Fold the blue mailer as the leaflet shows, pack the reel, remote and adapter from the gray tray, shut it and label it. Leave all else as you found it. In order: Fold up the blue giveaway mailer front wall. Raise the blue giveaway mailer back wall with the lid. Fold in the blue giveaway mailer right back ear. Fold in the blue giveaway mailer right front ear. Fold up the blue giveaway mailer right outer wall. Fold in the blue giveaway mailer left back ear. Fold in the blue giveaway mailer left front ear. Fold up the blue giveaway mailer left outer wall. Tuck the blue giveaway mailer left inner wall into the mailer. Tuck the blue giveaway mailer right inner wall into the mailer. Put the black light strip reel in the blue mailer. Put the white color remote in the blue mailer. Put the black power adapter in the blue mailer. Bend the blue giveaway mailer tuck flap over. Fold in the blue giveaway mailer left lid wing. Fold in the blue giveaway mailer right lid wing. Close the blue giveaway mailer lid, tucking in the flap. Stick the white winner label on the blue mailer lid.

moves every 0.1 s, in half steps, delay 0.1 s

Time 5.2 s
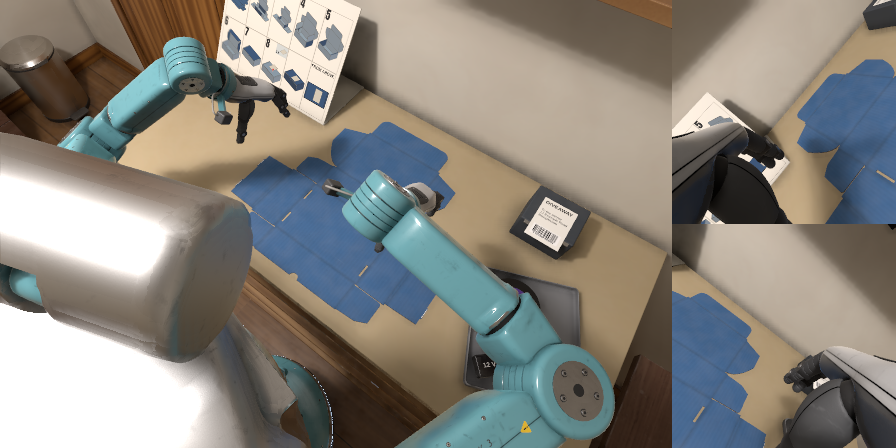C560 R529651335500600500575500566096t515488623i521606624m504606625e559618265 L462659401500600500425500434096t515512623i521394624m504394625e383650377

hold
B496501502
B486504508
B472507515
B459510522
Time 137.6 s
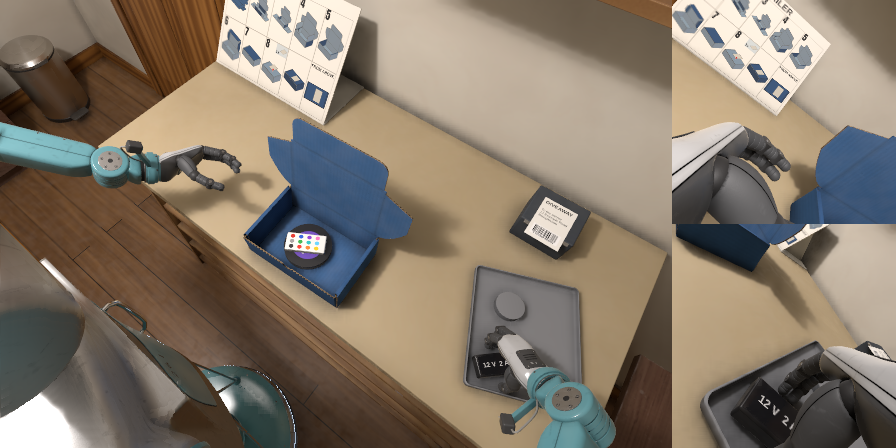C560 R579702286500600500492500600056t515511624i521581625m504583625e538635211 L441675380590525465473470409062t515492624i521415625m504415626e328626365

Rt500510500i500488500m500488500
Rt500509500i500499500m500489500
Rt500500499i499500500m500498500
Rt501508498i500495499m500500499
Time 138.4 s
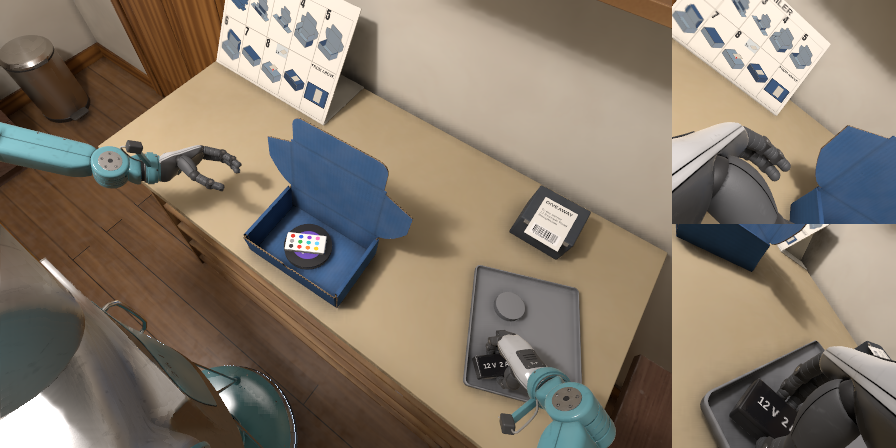C560 R578702285500600500492500600037t515520624i521572625m504573625e538635210 L441675380590525465473470409062t515492624i521415625m504415626e328626365

R500476497
R499438498
R493400501
R464398516500506500500
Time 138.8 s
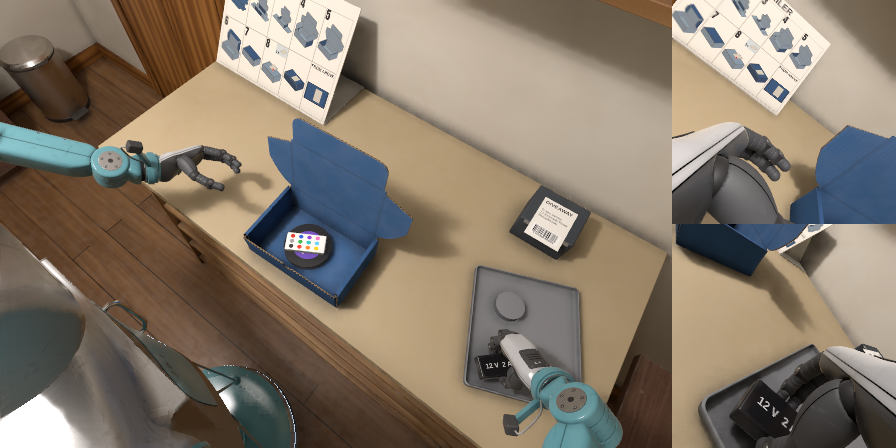C560 R578693285500600500492500600037t515520624i521571625m504572625e538630207 L441675380590525465473470409062t515492624i521415625m504415626e328626365

R431422535500512500500
R408450548500514500500
R399466553501516502500
R396474555501516502500
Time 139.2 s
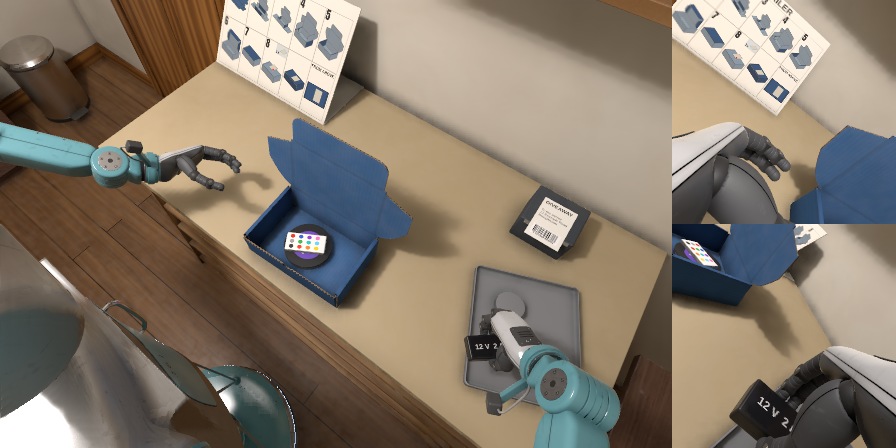C560 R560677294501600499502501600037t515520624i521571625m504572625e537625203 L441675380590525465473470409062t515492624i521415625m504415626e328626365

R394478559501514502500e509500521
R395482561500512503500
R397486564500512503500
R398492568501510502500
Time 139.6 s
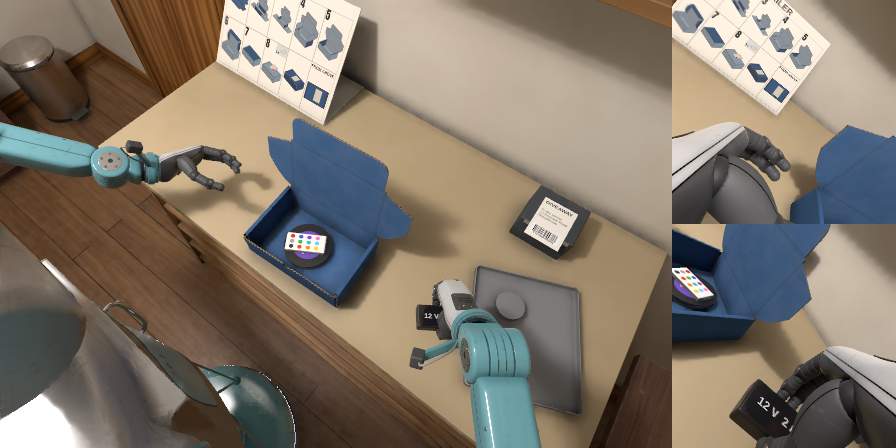C560 R541674305500600499511501599037t515520624i521571625m504572625e540627210 L441675380590525465473470409062t515492624i521415625m504415626e328626365

R398494571501508502500
R402498573501506502500
R406502575500504500500
R406504575500504500500
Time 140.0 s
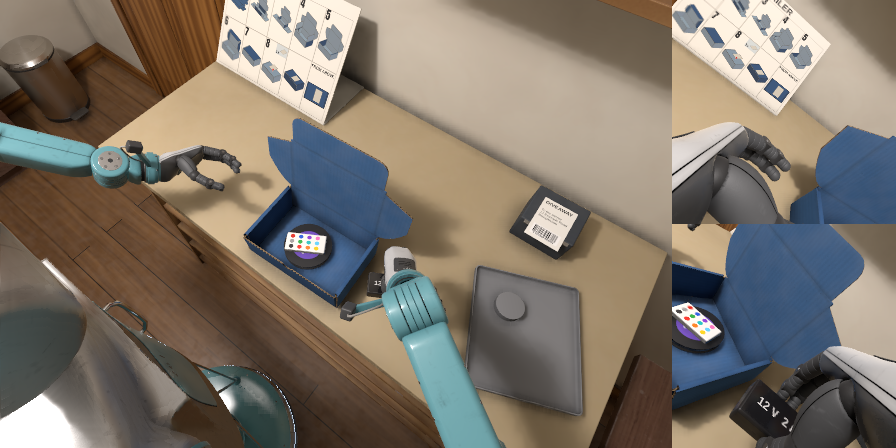C560 R520673320500600500516500599037t515520624i521571625m504572625e541635231 L441675380590525465473470409062t515492624i521415625m504415626e328626365

R406506578500504500500e481526617
R407510582501504502500e470522619
R407514585e458522618
R411520587e447522614
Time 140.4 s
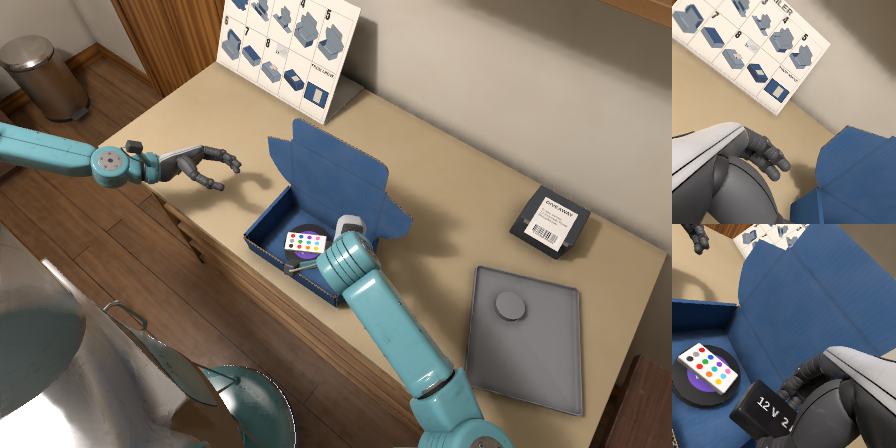C560 R500675337499600500519501598037t515520624i521571625m504572625e535640256 L441675380590525465473470409062t515492624i521415625m504415626e328626365

R415522586e441518606
R442516559502502499500
R477506523
hold
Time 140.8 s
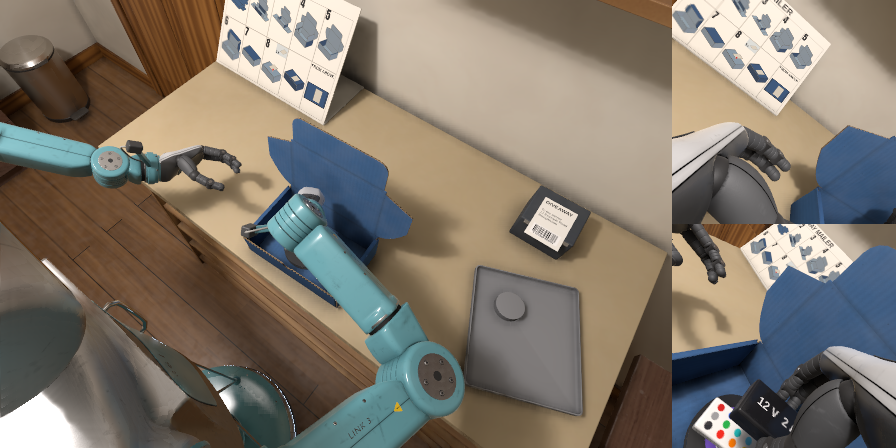C560 R485678352500600500520500598037t515520624i521571625m504572625e526643271 L441675380590525465473470409062t515492624i521415625m504415626e328626365

hold
hold
hold
R500528500
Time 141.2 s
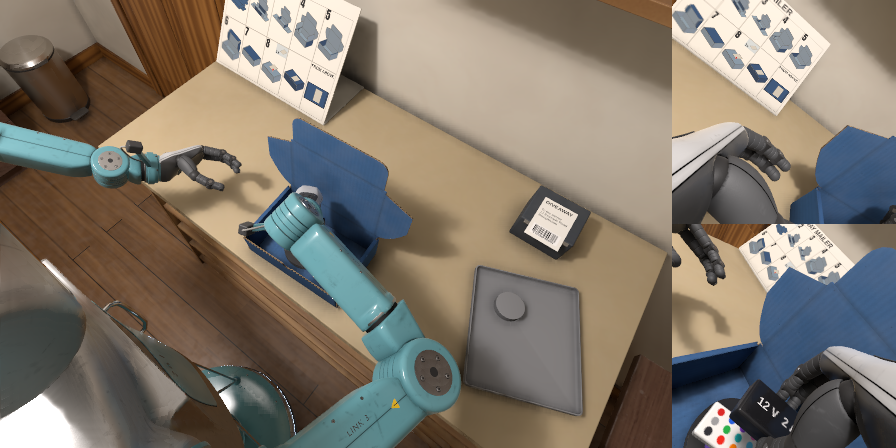C560 R485679351500600500520500598037t515520624i521571625m504572625e526643271 L441675380590525465473470409062t515492624i521415625m504415626e328626365

R500554500
R500566500
R500558500
R500542500
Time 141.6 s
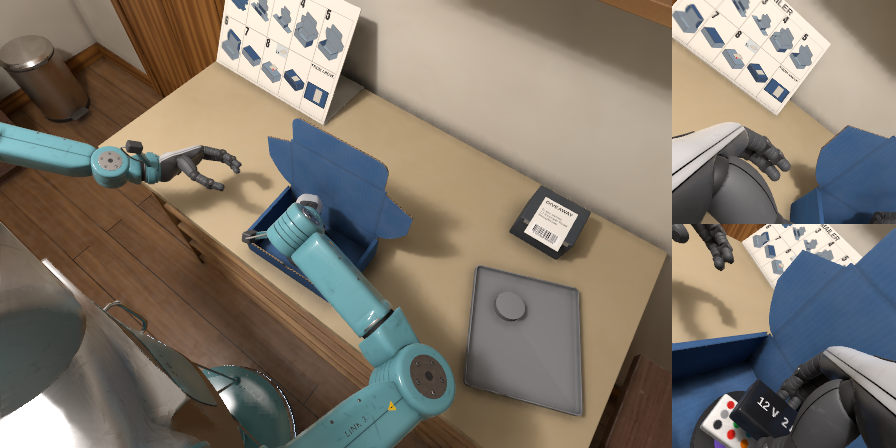C560 R485689352500600500520500598037t515520624i521571625m504572625e525649268 L441675380590525465473470409062t515492624i521415625m504415626e328626365

R500524500
R500518500
R500514500
R500508500
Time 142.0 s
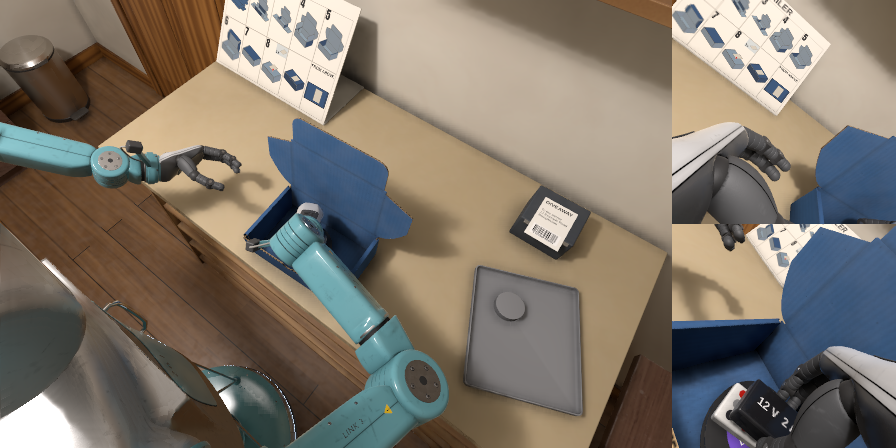C560 R485695351500600500520500598037t515520624i521571625m504572625e524651268 L441675380590525465473470409062t515492624i521415625m504415626e328626365

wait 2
Rt501515497i500490498m500495498
R500500500t500505500i500497500m500498500
Rt500499500i500501500m500501500
Rt500499500i500501500m500501500
Rt500499500i500502500m500502500
Rt500498500i500502500m500503500
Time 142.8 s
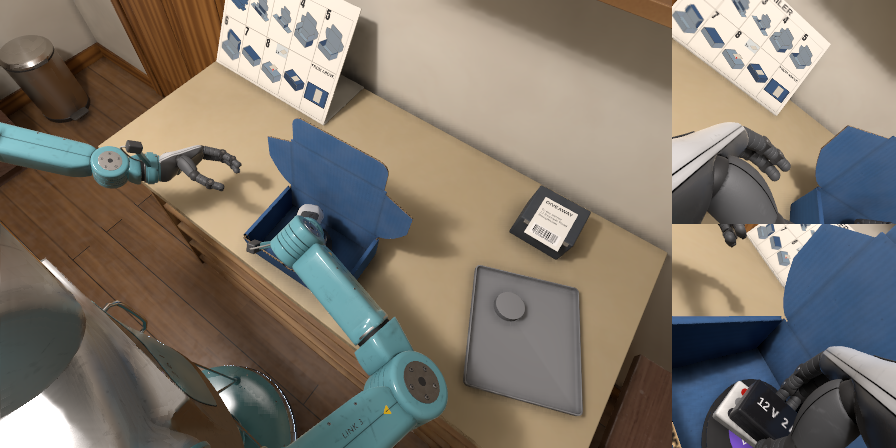C560 R485696352500600500520500598042t515518624i521574625m504574625e524652268 L441675380590525465473470409062t515492624i521415625m504415626e328626365

Rt500495500i500506500m500506500
Rt500494500i500507500m500506500
Rt500496500
Rm500502500
hold
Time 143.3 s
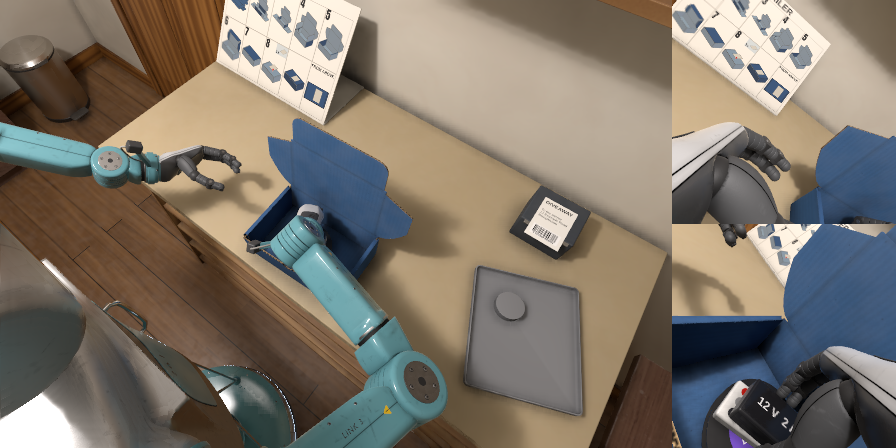C560 R485696352500600500520500598054t515512624i521581625m504581625e524652268 L441675380590525465473470409062t515492624i521415625m504415626e328626365

hold
R500492500
R502448499e510470510
R499400496e518448516
R494378489e516442520
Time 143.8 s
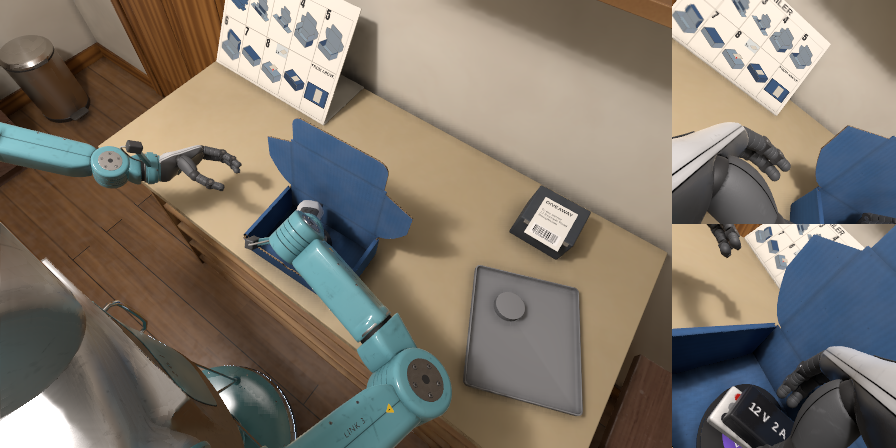C560 R485682351500600501520499598054t515512624i521581625m504581625e526646269 L441675380590525465473470409062t515492624i521415625m504415626e328626365

R487380480e512444521
R479382473e509442521
R475390469
R484430477
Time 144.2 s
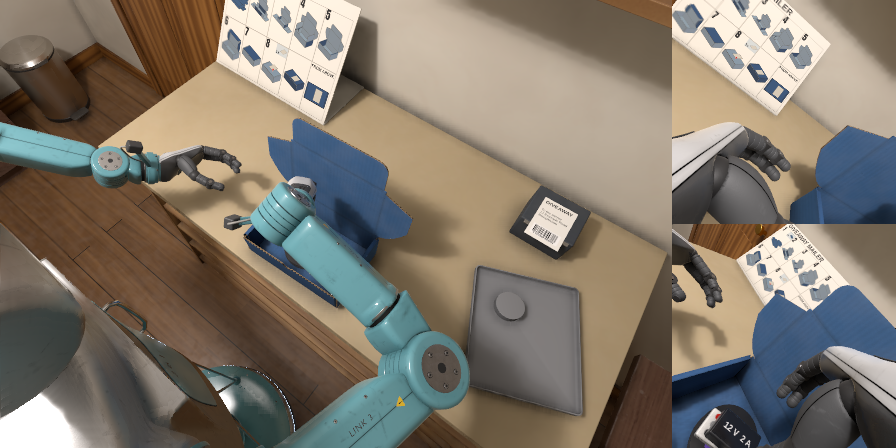C560 R481658345500600501520499598054t515512624i521581625m504581625e528634273 L441675380590525465473470409062t515492624i521415625m504415626e328626365

hold
R500498500
hold
B500499501
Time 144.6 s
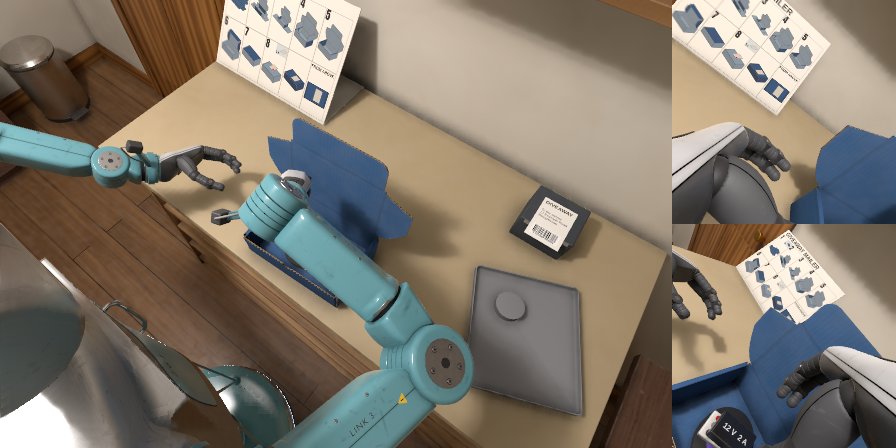C560 R481657345500600500520500598054t515512624i521581625m504581625e528633274 L441675380590525465473470409062t515492624i521415625m504415626e328626365

B499490509
B497475522
B496461535
B496454541
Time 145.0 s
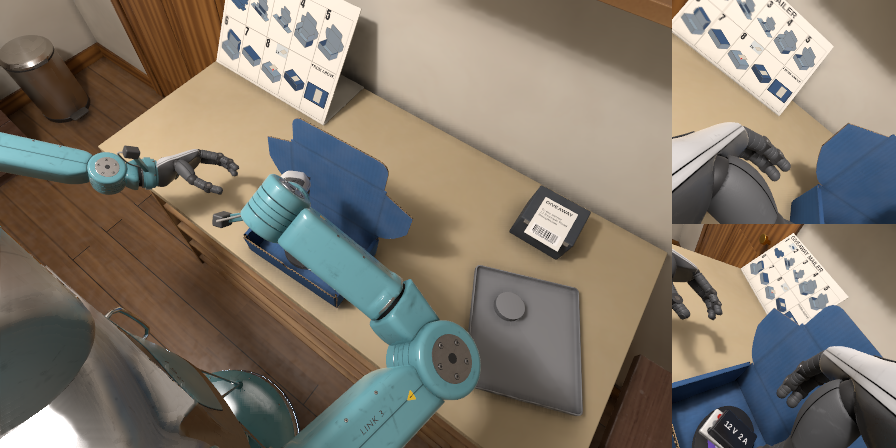C560 R482657342500600500514500599054t515512624i521581625m504581625e533633274 L440675375592525471478470407062t515492624i521415625m504415626e328626353

B497455540
B498465531
B498482517
hold
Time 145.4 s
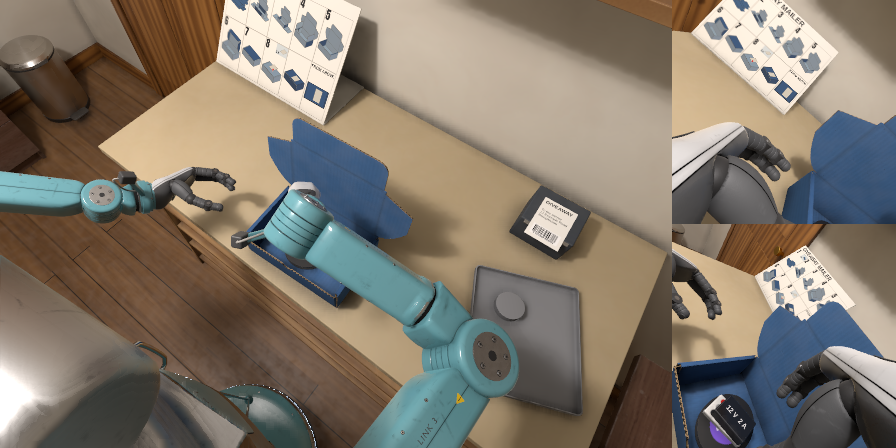C560 R486657338500600500504500600054t515512624i521581625m504581625e543633276 L441675366595525480488470405062t515492624i521415625m504415626e331626335

hold
hold
hold
hold
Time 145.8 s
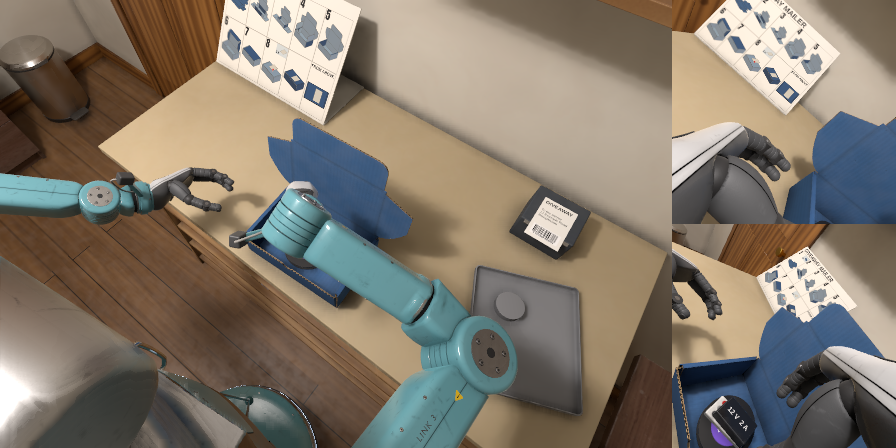C560 R485657338500600500504500600054t515512624i521581625m504581625e542633276 L440675367595525479487470405062t515492624i521415625m504415626e330626335

hold
hold
hold
R515450503509518500500t500497500i500503500m500503500 L522512502500502500500
